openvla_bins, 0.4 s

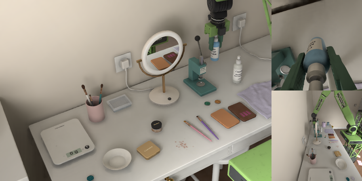R 381 -204 1742, 5 77 63, 88 -34 34, 39. Base. Camera 1019, -9 -80 -59

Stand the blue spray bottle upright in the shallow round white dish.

131 163 64 128 128 128 72 128 128 128
